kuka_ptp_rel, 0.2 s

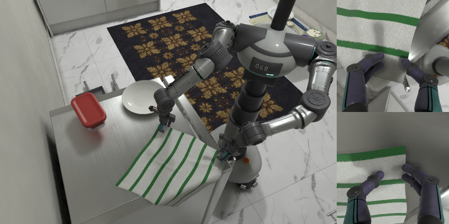R joints 112 -6 -40 77 51 -54 138, 398 -302 21, 0 0 -100, -99 10 0, 23, tips 0 -17 96, 8 17 97, -8 17 97. L joints 84 3 82 56 103 55 -133, 434 -66 21, 11 -46 -88, -99 0 -12, 22, tips 0 17 96, 8 -16 96, -8 -16 96. Torso joints 304. Camera 934 -80 860, -58 -22 -79, -36 93 0

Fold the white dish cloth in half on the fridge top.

R: PTP_REL {A1 -0.20, A2 0.06, A3 0.19, A4 0.18, A5 0.15, A6 0.40, A7 -0.19}
L: PTP_REL {A1 -0.20, A2 -0.13, A3 -0.02, A4 -0.30, A5 -0.02, A6 -0.08, A7 -0.20}
